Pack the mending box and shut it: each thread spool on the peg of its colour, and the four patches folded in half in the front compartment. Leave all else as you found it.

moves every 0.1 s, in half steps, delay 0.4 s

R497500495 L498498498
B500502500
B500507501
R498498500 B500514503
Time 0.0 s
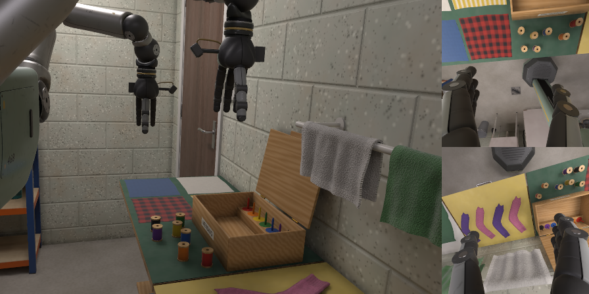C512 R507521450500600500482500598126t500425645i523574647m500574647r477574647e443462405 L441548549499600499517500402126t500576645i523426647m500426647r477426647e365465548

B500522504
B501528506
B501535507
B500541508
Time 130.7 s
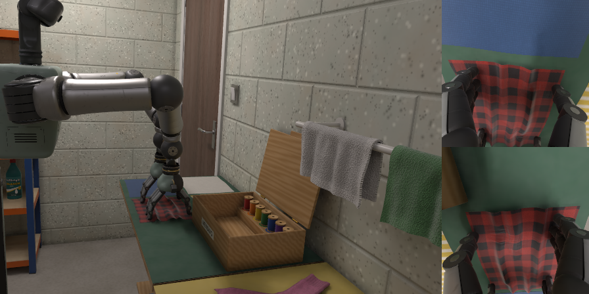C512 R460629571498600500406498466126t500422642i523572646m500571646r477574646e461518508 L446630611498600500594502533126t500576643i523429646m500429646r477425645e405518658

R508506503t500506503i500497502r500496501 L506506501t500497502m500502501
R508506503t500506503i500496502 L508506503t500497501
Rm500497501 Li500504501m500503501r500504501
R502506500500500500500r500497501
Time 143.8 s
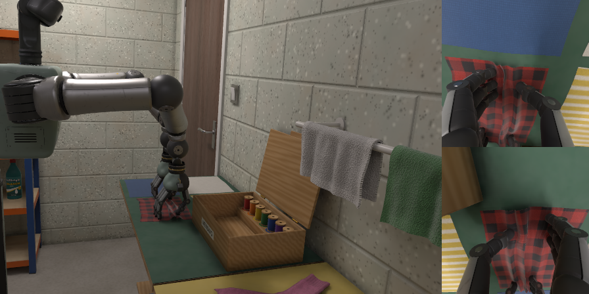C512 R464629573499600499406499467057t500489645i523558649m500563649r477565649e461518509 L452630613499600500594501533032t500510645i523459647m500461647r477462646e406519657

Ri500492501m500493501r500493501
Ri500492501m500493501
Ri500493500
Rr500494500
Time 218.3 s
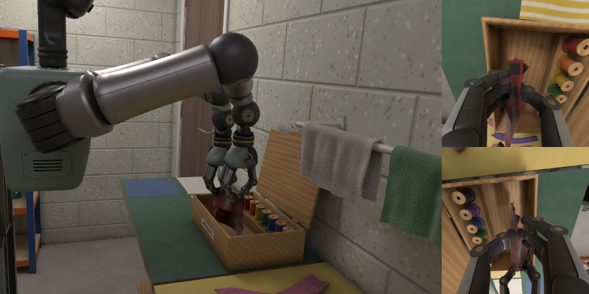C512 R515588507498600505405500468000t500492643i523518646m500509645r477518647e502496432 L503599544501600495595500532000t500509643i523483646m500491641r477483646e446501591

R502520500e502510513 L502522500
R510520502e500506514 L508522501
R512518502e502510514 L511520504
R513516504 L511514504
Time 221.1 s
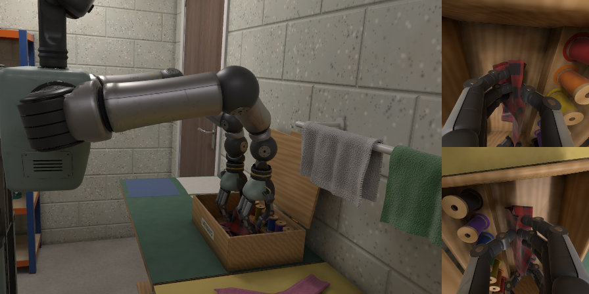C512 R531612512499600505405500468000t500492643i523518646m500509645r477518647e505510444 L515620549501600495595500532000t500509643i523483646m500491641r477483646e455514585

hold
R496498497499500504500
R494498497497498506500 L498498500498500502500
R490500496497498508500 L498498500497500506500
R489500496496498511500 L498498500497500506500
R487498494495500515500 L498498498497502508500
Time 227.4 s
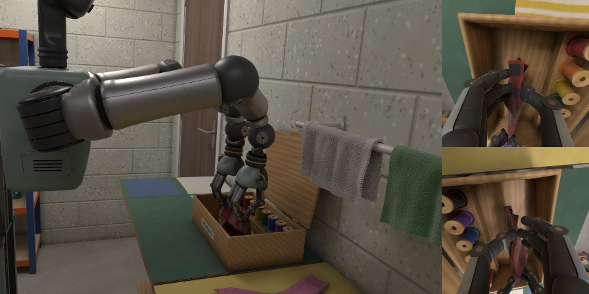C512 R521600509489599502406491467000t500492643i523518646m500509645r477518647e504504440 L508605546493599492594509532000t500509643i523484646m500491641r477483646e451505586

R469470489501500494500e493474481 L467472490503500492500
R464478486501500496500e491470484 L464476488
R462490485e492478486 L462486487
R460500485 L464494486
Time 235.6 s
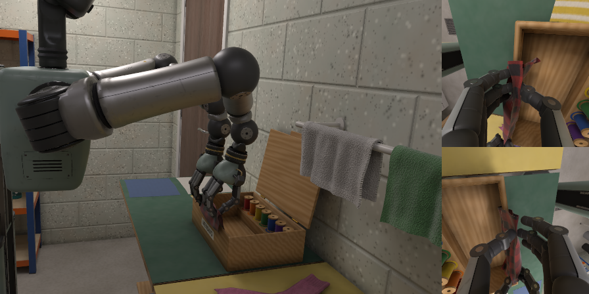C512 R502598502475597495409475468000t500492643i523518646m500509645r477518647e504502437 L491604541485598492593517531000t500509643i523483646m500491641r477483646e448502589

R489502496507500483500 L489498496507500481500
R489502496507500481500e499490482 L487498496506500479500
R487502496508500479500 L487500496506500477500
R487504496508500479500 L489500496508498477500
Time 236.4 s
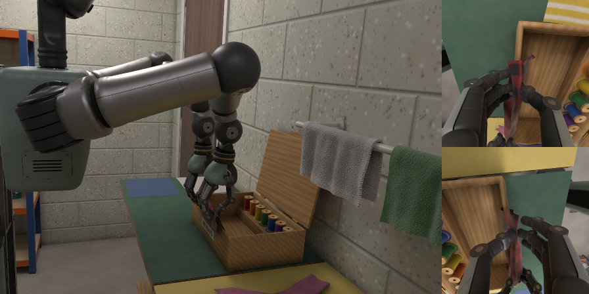C512 R499599502494600501406495467000t500492643i523518646m500509645r477518647e504499431 L488604540507600498595494532000t500509643i523484646m500491641r477483646e442500595

R489508496505500481500 L490502496507500481500
R490508496505500483500 L490502496507498485500
R492504497504500487500 L492502497504498489500
R494502497503500492500
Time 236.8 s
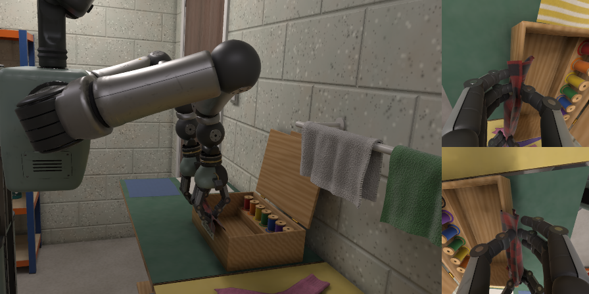C512 R498601501511599507406513469000t500492643i523518646m500509645r477518647e503499430 L486605539523597504592477532000t500509644i523484646m500491641r477483646e442500595

L496498499501500496500
L498498500
hold
hold
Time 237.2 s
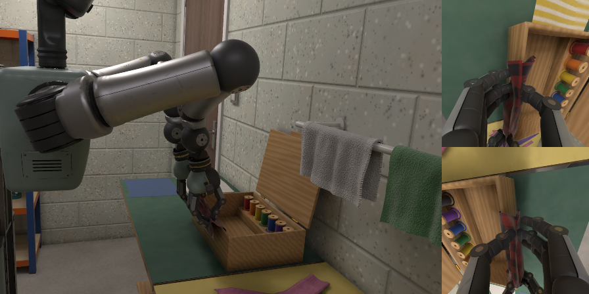C512 R496603500522597511408525469000t500492643i523518646m500509645r477518647e503499432 L485605539533594508589467532000t500509644i523484646m500491641r477483646e443500594

Rt500502499i500496500m500496498r500497500 Lt500499500i500502500m500505499r500502500
Rt500488502i500498501m500509502r500499500 Lt500513501i500499500m500489507r500499500
Rt500482501i500503500m500514501r500503499 Lt500519501i500495500m500483507r500495500
Rt500479501i500508500m500518501r500507500 Lt500520500i500491500m500480505r500491500
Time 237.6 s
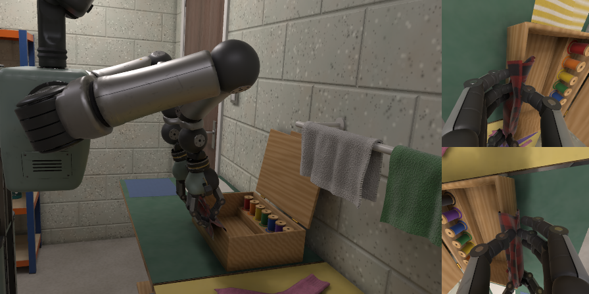C512 R496603500523597511408525469000t500492643i523518646m500509645r477518647e503499432 L485605539534594508588465532000t500509644i523484646m500491641r477483646e443500594

Ri500510500m500513500r500510500 Lt500514500i500489500m500487501r500489500
Rt500489500i500511500m500510500r500511500 Lt500511500i500488500m500491499r500488500
Rt500490500i500512500m500509500r500512500 Lt500510500i500488500m500492499r500488500
Rt500492500i500510500m500508500r500510500
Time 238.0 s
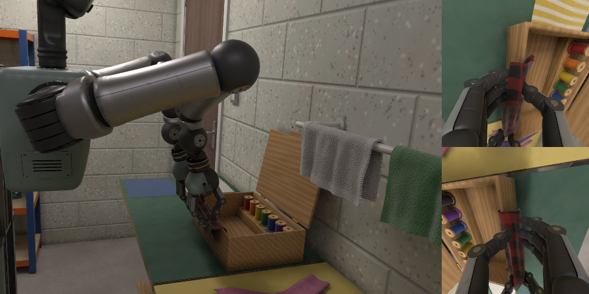C512 R496603500523597511408525469019t500481645i523518647m500518647r477518646e503499432 L485605539534594508588466532023t500520645i523481646m500480647r477481646e443500594

Ri500506500
Lm500498500
hold
hold
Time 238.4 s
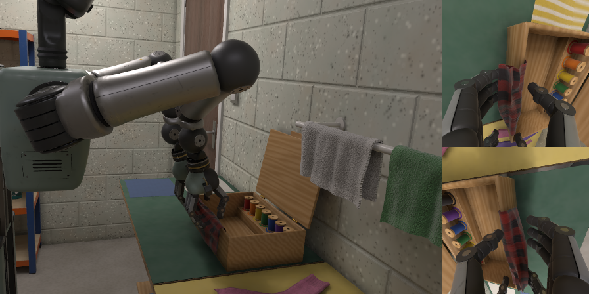C512 R496603500523597511408525469047t500467645i523531647m500531647r477531647e503499432 L485605539534594508588466532049t500534645i523468646m500468647r477468646e443500594

hold
hold
hold
hold
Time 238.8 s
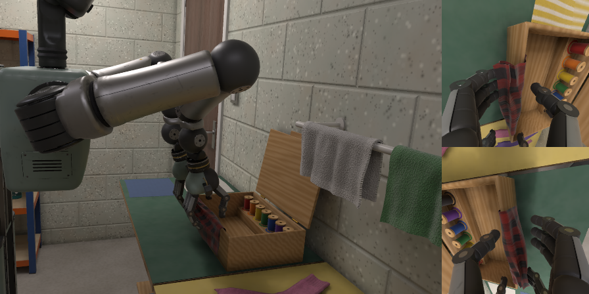C512 R496603500523597511408525469054t500463645i523535647m500535646r477535647e503499432 L485605539534594508588466532054t500537644i523465646m500465647r477465646e443500594

hold
hold
hold
hold
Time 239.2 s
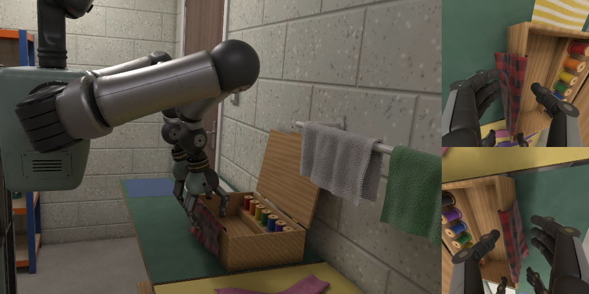C512 R496603500523597511408525469054t500463645i523535647m500535646r477535647e503499432 L485605539534594508588466532055t500537644i523465646m500465647r477465646e443500594

R500498500500500502500 L498498500499500504500t500502500i500497500m500497500r500498500
R504498501499500504500 L498498500499500506500t500506500i500494500m500494500r500494500e498494498
R508498503497500508500 L500496500498502510500t500509500i500491500m500491500r500491500
R510496504494500511500 L500496502498502514500
R511496506494500513500 L502496502495500517500t500506500i500495500m500495500r500495500
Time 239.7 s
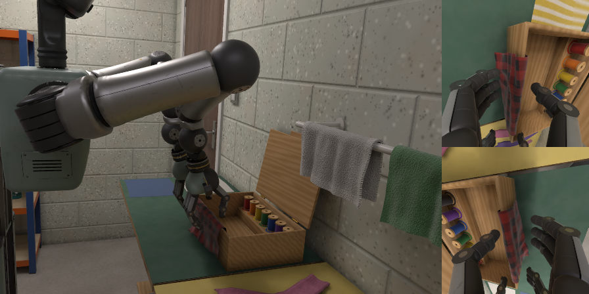C512 R496603500522597511408524469054t500463645i523535647m500535646r477535647e503499432 L485605539533594507589467532055t500537644i523464646m500464647r477464646e443500594

R513498506493500515500 L501498504494500521500
R513504506493500515500 L499502504494500521500
R513508506493500515500e502508513 L499508504497500520500
R510514504496500511500e502510514 L502514502497500518500
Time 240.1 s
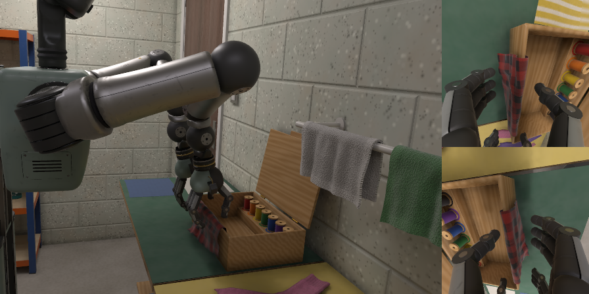C512 R499602501515599507407516468054t500463645i523535647m500535646r477535647e504500432 L485605540524597505592476532071t500545645i523456646m500456647r477456646e442499594

R508518503497500508500 L500518502497500516500
R504520501497500506500 L500518500496500513500
R502516500497500504500 L500514500498500510500
R500510500498500502500 L500510500499500506500
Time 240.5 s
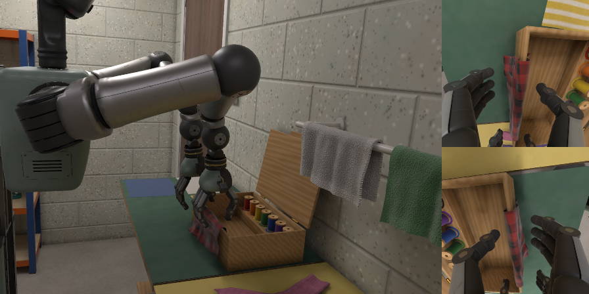C512 R501604503504600503405505468054t500463645i523535647m500535646r477535647e504501434 L486607541509600502594491532074t500547645i523455646m500455647r477455646e443501594

R500506500 L498506500499500504500
L498502500500500502500
hold
hold
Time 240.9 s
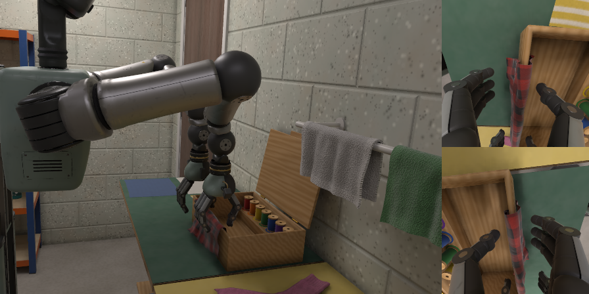C512 R502608503501600501405501468054t500463645i523535647m500535646r477535647e505504436 L486610541501600500595499532074t500547645i523455646m500455647r477455646e445503593

Rt500503501i500498501m500498501r500498501
Rm500496500
hold
Rt500503501i500497500m500496499r500497500
Rt500503501i500497500m500496499r500497500
Rt500503501i500497500m500496499r500497500
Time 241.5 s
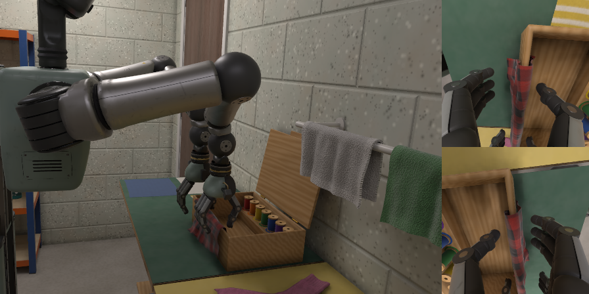C512 R502609503501600501405501468051t500465645i523534647m500534647r477534647e505504436 L486611541500600500595500532074t500547645i523455646m500455647r477455646e446503592

Rt500504500i500497500m500496499r500497500
Rt500504500i500497500m500496499r500497500
Rt500505500i500497500m500496499r500497500
Ri500497500m500496499r500497500
Rt500504500i500497500m500496499r500497500
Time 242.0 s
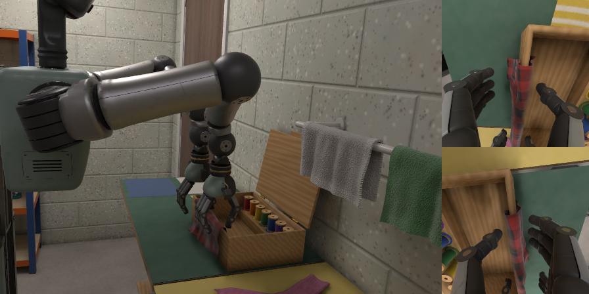C512 R502609503501600501405501468043t500468646i523531648m500529646r477531647e505504436 L486611541500600500595500532074t500547645i523455646m500455647r477455646e446503592

Rt500504500i500497500m500496499r500497500
Rt500505500i500497500m500496499r500497500 Lt500494500
Rt500505500i500497500m500496499r500497500
Rt500505500i500497500m500496499r500497500 Lt500494500
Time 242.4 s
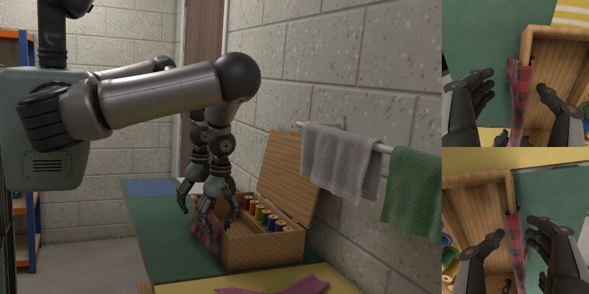C512 R502609503501600501405501468034t500473646i523527648m500524645r477528647e505504436 L486611541500600500595500532074t500547645i523455646m500455647r477455646e446503592

Rt500505500i500497500m500496499r500497500 Lt500495500
Rt500505499i500497500m500496499r500497500 Lt500495500
Rt500505499i500497500m500496499r500497500 Lt500495500
Rt500505499i500497500m500496499r500497500 Lt500496500
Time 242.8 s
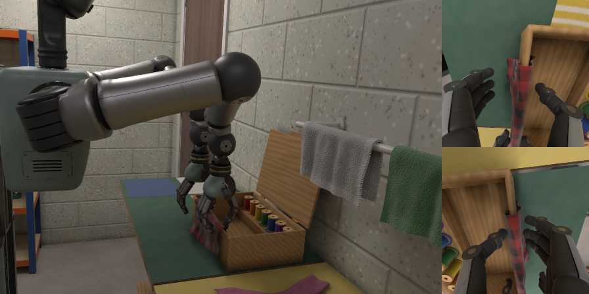C512 R502609503501600501405501468024t500478646i523524648m500520643r477524647e505504436 L486611541500600500595500532070t500543645i523455646m500455647r477455646e446503592

Rt500505499i500496499m500496498r500497499 Lt500496500
Rt500505499i500496499m500496498r500497499 Lt500496500
Rt500505499m500496498r500497499 Lt500496500
Rt500505499m500496499 Lt500496500
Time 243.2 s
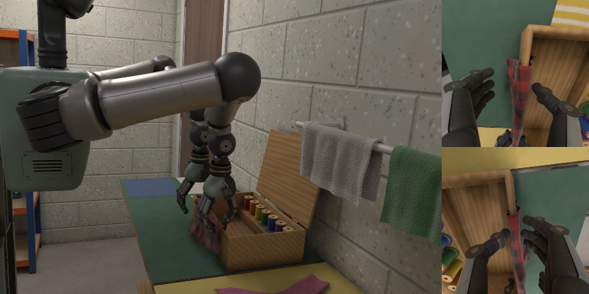C512 R502609503501600501405501468015t500483646i523521648m500515642r477521647e505504436 L486611541500600500595500532065t500538645i523455646m500455647r477455646e446503592

Rm500496498r500498500 Lt500496500
Rt500505498 Lt500496500
hold
hold
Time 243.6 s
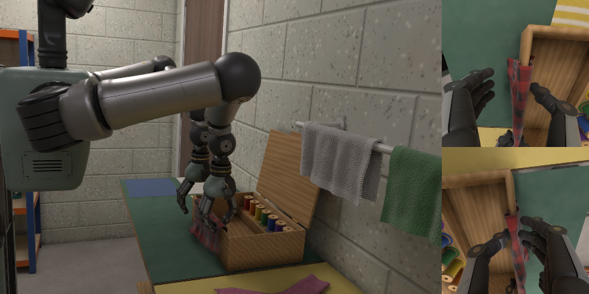C512 R503609503501600501405501468008t500486645i523517647m500512641r477517646e505504436 L486611541500600500595500532061t500533645i523455646m500455647r477455646e446503592

L494498497
L492498497
L492498497
L492498499
hold
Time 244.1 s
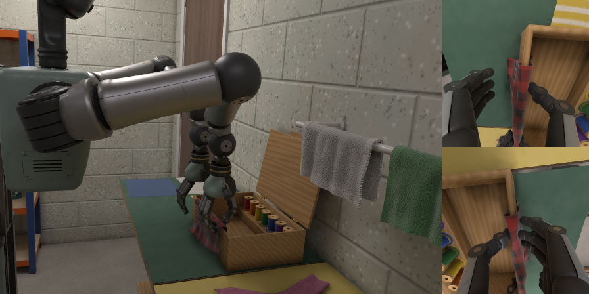C512 R503609503501600501405501468007t500487645i523517647m500512640r477516646e505504436 L486611541500600500595500532057t500530645i523455646m500455647r477455646e446503593

Lt500499500
hold
hold
hold
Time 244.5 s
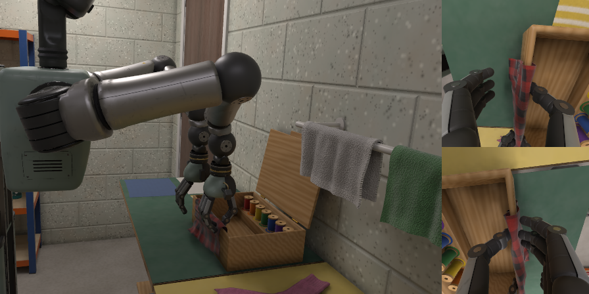C512 R503609503501600501405501468007t500487645i523517647m500512640r477516646e505504436 L485611541500600500595500532058t500531645i523455646m500455647r477455646e445503593

L498502498
L498506498
L496510497
L496512499
L498514500
L498512498
L498512498
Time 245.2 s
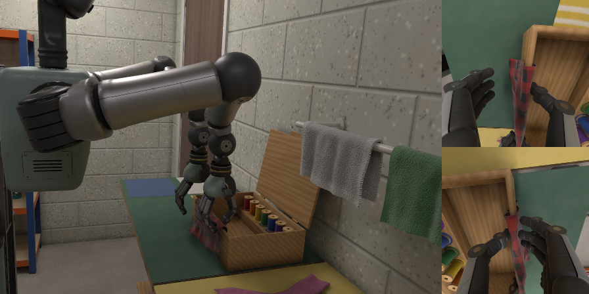C512 R503609503501600501405501468007t500486645i523517647m500511640r477516646e505504436 L484612541500600500595500532059t500531645i523455646m500455647r477455646e446504593

L496512497
L496510499
L498508500
hold
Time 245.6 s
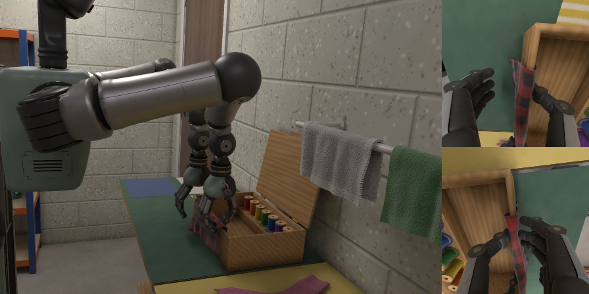C512 R503609503501600501405501468007t500486645i523517647m500511640r477516646e505504436 L484615541500600500595500532059t500531645i523455646m500455647r477455646e447506593

hold
L496498497
hold
hold
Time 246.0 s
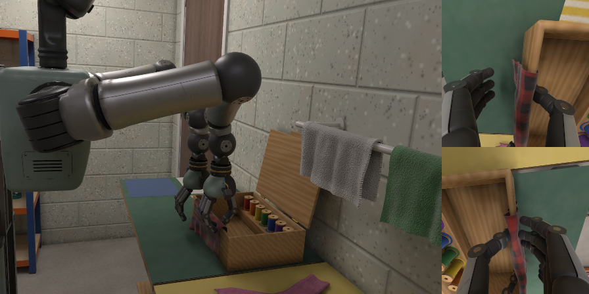C512 R503609503501600501405501468007t500486645i523517647m500511640r477516646e505504436 L484617541500600500595500532058t500531645i523455646m500455647r477455646e447508593

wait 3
L498500498
L498504498
L496506499
L496510499
L498512500
L498510498
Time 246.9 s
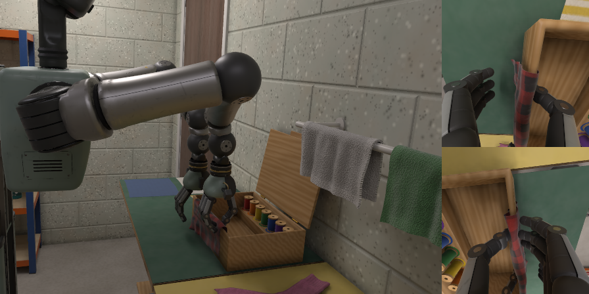C512 R503609503501600501405501468007t500486645i523517647m500511640r477516646e505504436 L484618540500600500595500532059t500531645i523455646m500455647r477455646e447508592

L498508498
hold
hold
hold
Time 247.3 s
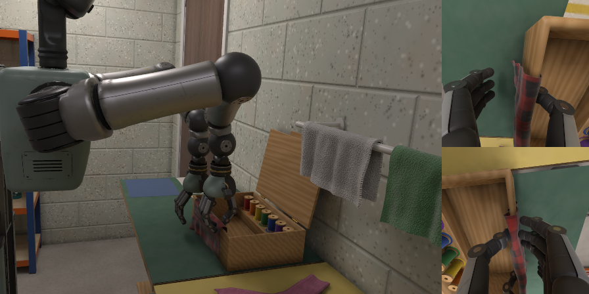C512 R503609503501600501405501468007t500486645i523517647m500511640r477516646e505504436 L484620541500600500595500532059t500531645i523455646m500455647r477455646e448509592

L500498500t500504500i500504500m500504500r500504500
L504498501i500507500m500507500r500507500
L508496503t500503500i500510500m500510500r500510500
L511492504t500496499i500499500m500499500r500500501
L511486504t500491499i500499500m500499500r500499500e501490496
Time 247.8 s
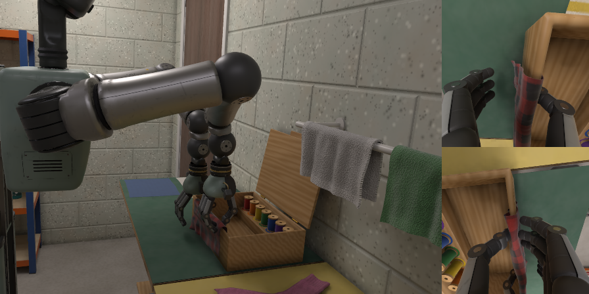C512 R503609503501600501405501468007t500486645i523517647m500511640r477516646e505504436 L485621541500600500595500532058t500531645i523456646m500456647r477456646e448510592

L510482504t500501500i500503500m500503500r500503500e498486498
L506478501e498486498
L504474501i500505500m500505500r500505500
L502474500i500504500m500504500r500504500
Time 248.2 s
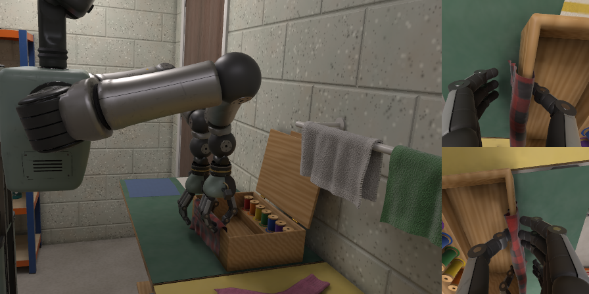C512 R503609503501600501405501468007t500486645i523517647m500511640r477516646e505504436 L487619542500600500595500532053t500531645i523460647m500460647r477461647e448509592

L500476498
L500478498
L502480500
L500486500
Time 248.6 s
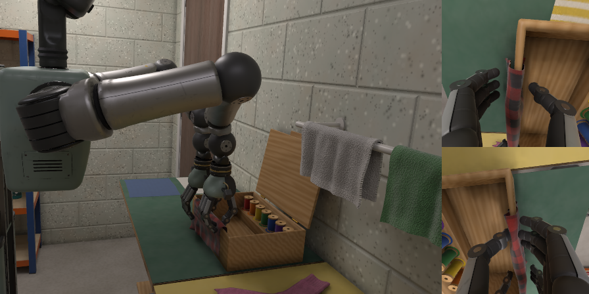C512 R503609503501600501405501468007t500486645i523517647m500511640r477516646e505504436 L488615542500600500595500532051t500534645i523465647m500465647r477466647e447506592

L498490500
hold
hold
hold
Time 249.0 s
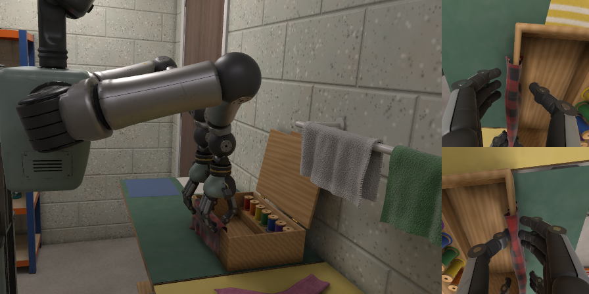C512 R503609503501600501405501468007t500486645i523517647m500511640r477516646e505504436 L489611542500600500595500532050t500534645i523467647m500467647r477467647e446504592

Lt500498501i500502501m500502501r500502501
Lm500504500
L498498498t500497501
Lt500497501i500502500m500504499r500503500
Lt500497500i500503500m500504499r500503500
Lt500496500m500504499r500503500
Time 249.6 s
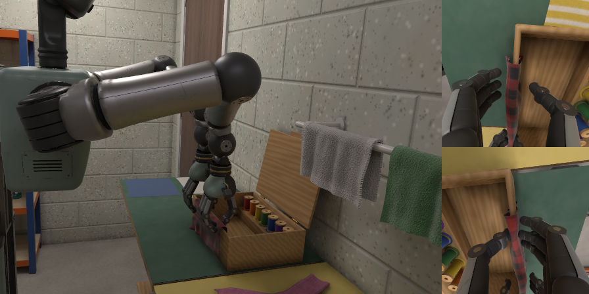C512 R503609503501600501405501468007t500486645i523517647m500511640r477516646e505504436 L489610542500600500595500532047t500533646i523468647m500468647r477468647e446503592

Lt500496500i500503500m500504499r500503500
Lt500496500i500503500m500504499r500503500
Lt500496500m500504499r500503500
Lt500496500i500503500m500504499r500503500
Lt500496500m500504499r500503500
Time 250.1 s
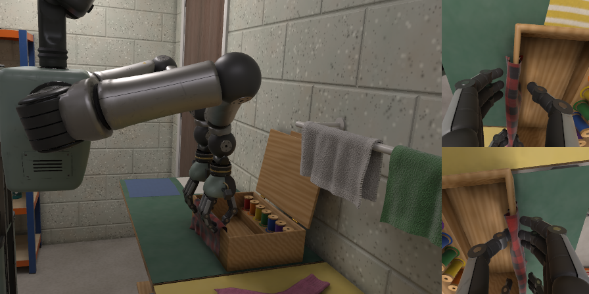C512 R503609503501600501405501468007t500486645i523517647m500511640r477516646e505504436 L489610542500600500595500532038t500529646i523471647m500474646r477471648e446503592

Lt500496500i500503500m500504499r500503500
Lt500496500i500503500m500504499r500503500
Lt500496500m500504499r500503500
Lt500496500i500503500m500504499r500503500
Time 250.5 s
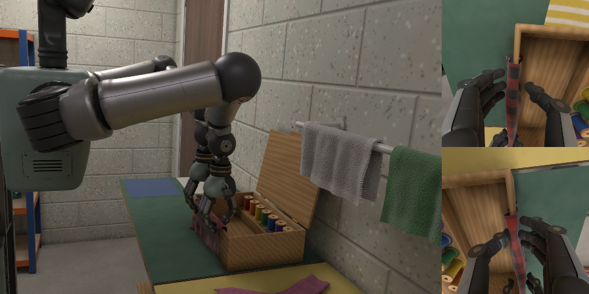C512 R503609503501600501405501468007t500486645i523517647m500511640r477516646e505504436 L489610542500600500595500532029t500525646i523474647m500478645r477475648e446503592

Lt500496500i500503500m500504499r500503500
Lt500495499m500504498r500504499
Lt500495499i500503499m500504498
Lt500495499i500503499m500504498r500503499
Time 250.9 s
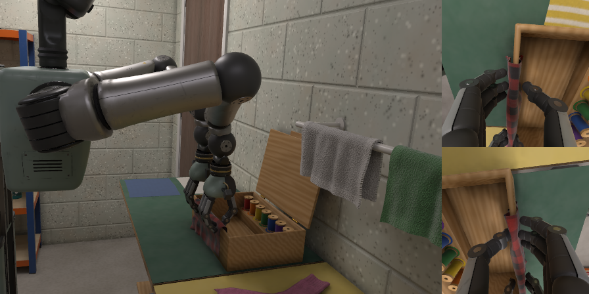C512 R503609503501600501405501468007t500486645i523517647m500511640r477516646e505504436 L489610542500600500595500532021t500521646i523477647m500482644r477478648e446503592

Lt500495499
Lt500495499i500502500
Lt500495499i500502500
hold
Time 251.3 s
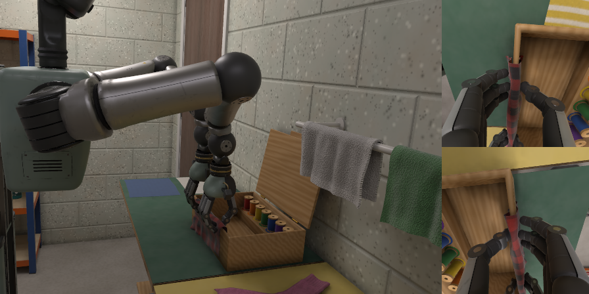C512 R503609503501600501405501468007t500486645i523517647m500511640r477516646e505504436 L489610542500600500595500532013t500516645i523480647m500486642r477482647e446503592

Lt500495499
R496496499 L498496500
R496494499 L498494500t500495498
R496490499500500502500 L496492497498498500500t500495498
R496486499 L496488497
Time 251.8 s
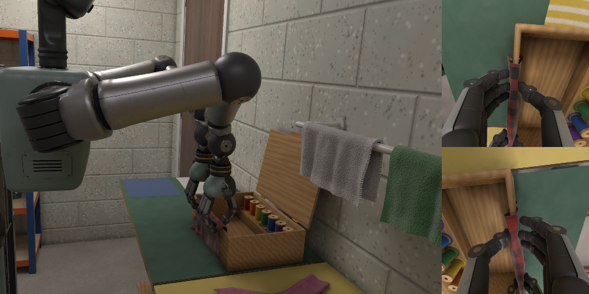C512 R503609503501600501405501468007t500486645i523517647m500511640r477516646e505504436 L489610542500600500595500532009t500512645i523483646m500485642r477483646e446503592

R496484499 L496484499
R496482497 L496482499
R496482497m500497499 L496480497500500498500
R496482497t500505499m500497499 L496482497
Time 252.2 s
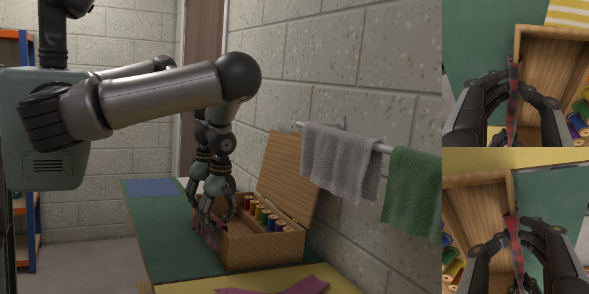C512 R503607503500600500405500468007t500486645i523517647m500511640r477516646e504504436 L489609542500600499594500533009t500511645i523483646m500485642r477483646e446503592

R498482498t500504499 L498484498m500504498
R500484500t500504499m500497499 L500484500
R500486500 L500486500
R500486500498500500500 L498488500
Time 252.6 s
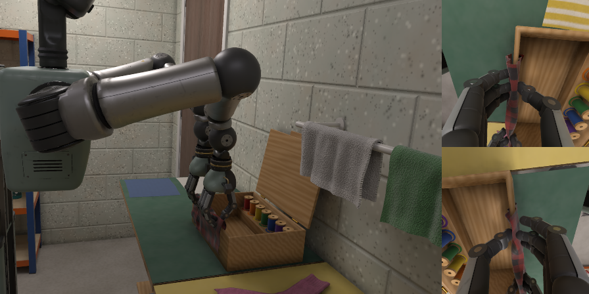C512 R502604503500600500405500468000t500490644i523517647m500508639r477516646e504502435 L489606542501600499595500533004t500509644i523483646m500488641r477483646e444501593

R498490500 L498490498m500504498
R498494500 L498492498
R498496498
hold
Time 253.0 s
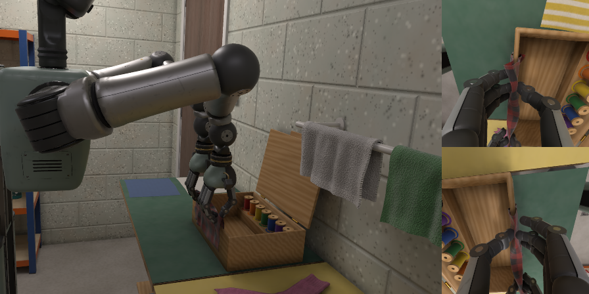C512 R502601503500600500405500468000t500491644i523517647m500508639r477516646e503500435 L489603542501600499594500533002t500508644i523483646m500489640r477483646e444500593

L498498500
hold
hold
hold
